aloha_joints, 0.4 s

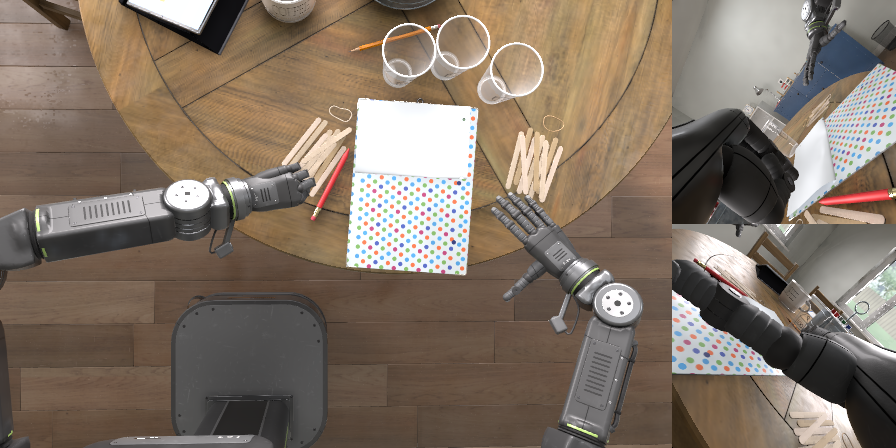R joints -38 76 31 74 137 -61 -83, 410 -548 65, 24 20 -95, 73 61 31, 81, tips 104 9 31, 23 120 82, 4 129 85, -15 122 82, -33 104 71. L joints 89 15 -108 93 -144 6 -140, 497 -173 111, 27 -46 -85, -6 87 -49, 0, tips 18 -37 68, 14 -41 105, 5 -37 62, -8 -34 55, -19 -33 50. Torso joints 627. Camera 432 -194 988, 0 -4 -100, 0 -100 4
[1.548, 0.257, -1.890, 1.630, -2.507, 0.111, -2.445, 0.00, 0.018, -0.037, 0.068, 0.014, -0.041, 0.105, 0.005, -0.037, 0.062, -0.008, -0.034, 0.055, -0.019, -0.033, 0.050, -0.670, 1.324, 0.539, 1.296, 2.399, -1.072, -1.456, 1.00, 0.104, 0.009, 0.031, 0.023, 0.120, 0.082, 0.004, 0.129, 0.085, -0.015, 0.122, 0.082, -0.033, 0.104, 0.071, 0.627]

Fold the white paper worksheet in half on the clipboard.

done
